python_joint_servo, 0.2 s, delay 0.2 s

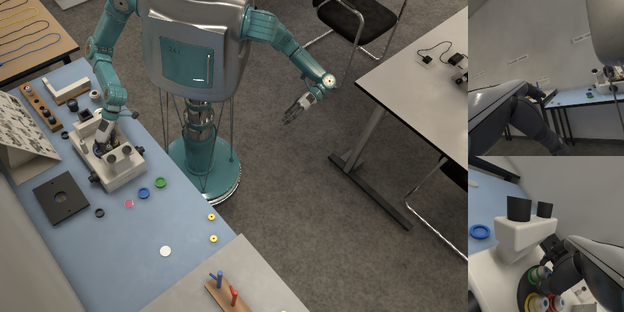R joints 6 32 -33 117 -3 -80 59, 400 -232 128, 0 0 -100, 95 -30 0, 14, tips 9 26 124, 22 66 125, 6 44 71. L joints -46 4 59 82 124 -94 -88, 45 399 150, 46 -58 -67, -83 -1 -55, 96, tips 15 12 123, 21 -106 124, 4 -106 125. Torso joints 421. Base. Camera 1150 403 1471, -54 -10 -84, -27 96 6
right.servo_j([0.106, 0.564, -0.572, 2.048, -0.047, -1.400, 1.030])
right.gripper.move(0.014)
right.move_thumb(0.009, 0.026, 0.124)
right.move_index(0.022, 0.066, 0.125)
right.move_middle(0.006, 0.044, 0.071)
left.servo_j([-0.809, 0.070, 1.030, 1.431, 2.156, -1.636, -1.530])
left.gripper.move(0.096)
left.move_thumb(0.015, 0.012, 0.123)
left.move_index(0.021, -0.106, 0.124)
left.move_middle(0.004, -0.106, 0.125)
torso.move(0.421)
base.move(0.000, 0.000, 0.000)

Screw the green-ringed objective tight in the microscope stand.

right.gripper.move(0.000)
right.move_thumb(0.006, 0.039, 0.123)
right.move_index(0.027, 0.053, 0.123)
right.move_middle(0.006, 0.044, 0.070)
